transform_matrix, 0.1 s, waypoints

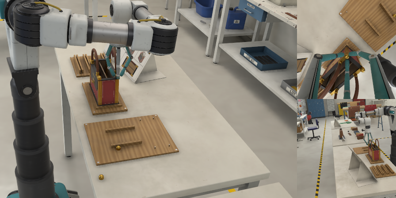R 398 30 160, 0 0 -100, -100 -10 0, 21, tips 0 -16 198, 15 7 198, -14 11 199. Base. Camera -138 -1256 909, 41 75 -53, 90 -43 8
matrix: 0.100 -0.995 0.000 0.398 -0.995 -0.100 0.002 0.030 -0.002 0.000 -1.000 0.160; gripper: 0.021; thumb: 0.000 -0.016 0.198; index: 0.015 0.007 0.198; middle: -0.014 0.011 0.199
base: 0.000 0.000 0.000

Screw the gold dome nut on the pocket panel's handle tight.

matrix: 0.693 -0.721 -0.002 0.398 -0.721 -0.693 0.002 0.030 -0.003 0.000 -1.000 0.160; gripper: 0.025; thumb: 0.000 -0.017 0.198; index: 0.016 0.008 0.199; middle: -0.015 0.011 0.199
base: 0.000 -0.001 0.000
